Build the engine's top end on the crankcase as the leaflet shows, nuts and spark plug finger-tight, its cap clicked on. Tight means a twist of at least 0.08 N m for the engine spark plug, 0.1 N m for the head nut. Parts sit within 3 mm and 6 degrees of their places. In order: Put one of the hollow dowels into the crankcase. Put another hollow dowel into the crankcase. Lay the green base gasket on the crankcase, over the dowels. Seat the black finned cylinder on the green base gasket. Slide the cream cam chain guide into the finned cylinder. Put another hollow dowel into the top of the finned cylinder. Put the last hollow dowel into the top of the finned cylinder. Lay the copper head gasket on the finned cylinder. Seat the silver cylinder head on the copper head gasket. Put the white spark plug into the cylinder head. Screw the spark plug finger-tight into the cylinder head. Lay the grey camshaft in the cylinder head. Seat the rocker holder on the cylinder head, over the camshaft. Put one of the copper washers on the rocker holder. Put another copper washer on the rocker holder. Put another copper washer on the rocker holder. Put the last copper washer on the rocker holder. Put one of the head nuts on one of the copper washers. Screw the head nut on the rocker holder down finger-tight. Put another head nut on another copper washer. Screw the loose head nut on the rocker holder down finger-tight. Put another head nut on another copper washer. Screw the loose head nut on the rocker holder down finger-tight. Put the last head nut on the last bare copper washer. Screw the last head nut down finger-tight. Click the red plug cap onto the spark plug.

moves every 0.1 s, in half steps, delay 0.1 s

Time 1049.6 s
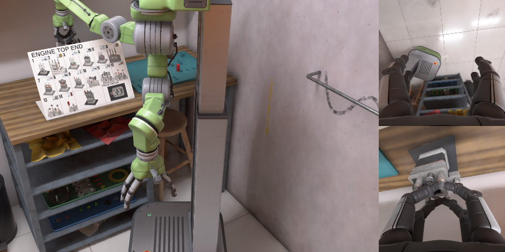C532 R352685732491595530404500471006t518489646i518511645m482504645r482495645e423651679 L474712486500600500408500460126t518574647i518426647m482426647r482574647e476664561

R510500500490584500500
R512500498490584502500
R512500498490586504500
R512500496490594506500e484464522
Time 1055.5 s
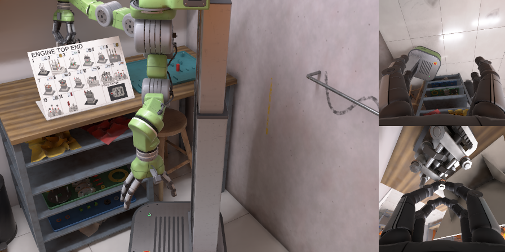C532 R352686724491596472596500470007t518489646i518512646m482505645r482495645e417642695 L474712486500600500408500460126t518574647i518426647m482426647r482574647e476665561

R498496506492606508500t500527483i500466477
R498496506494604508500
R500498506496598506500
R500498504498590504500
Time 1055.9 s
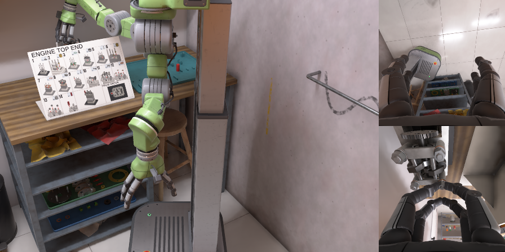C532 R350686726468593483547500412004t518490646i518510645m482505645r482496645e427652690 L474712486500600500408500460126t518574647i518426647m482426647r482574647e476665561

R502498504500584502500
R502498504500582502500
R502498504500580500500
R504498504500582498500
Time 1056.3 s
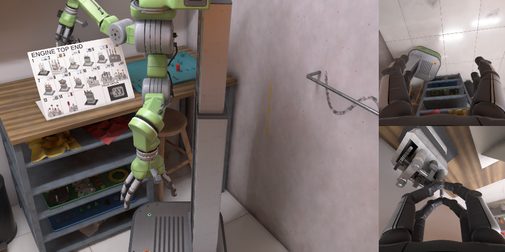C532 R350685729461592505485500401005t518489646i518510645m482505645r482496645e431657683 L474712486500600500408500460126t518574647i518426647m482426647r482574647e476665561

R504500506498592494500
R504500506496600494500
R506500506494602494500
R508500504492598494500
